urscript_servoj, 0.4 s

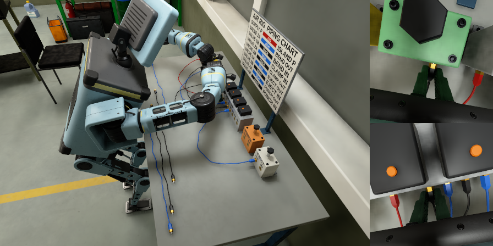R joints 127 7 -97 75 -96 80 -109, 599 12 48, 25 0 -97, -2 -100 0, 14. L joints 124 35 -93 94 80 -81 59, 600 171 48, 25 0 -97, -1 -100 0, 14. Torso joints 354. Base. Camera 191 -851 861, 16 66 -74, 97 -23 0
servoj([2.2247, 0.1135, -1.7009, 1.3174, -1.6714, 1.3994, -1.9046]) # right
rq_move(223) # right
servoj([2.1693, 0.6125, -1.6178, 1.6375, 1.4011, -1.4218, 1.0310]) # left
rq_move(223) # left
set_torso([0.354])
set_base([0.000, 0.000, 0.0000])

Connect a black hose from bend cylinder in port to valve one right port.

servoj([2.2173, 0.0986, -1.7001, 1.2628, -1.6741, 1.3899, -1.9431]) # right
rq_move(255) # right
servoj([2.1653, 0.5939, -1.6143, 1.5866, 1.4000, -1.4176, 1.0019]) # left
rq_move(255) # left
set_base([0.000, 0.000, 0.0005])
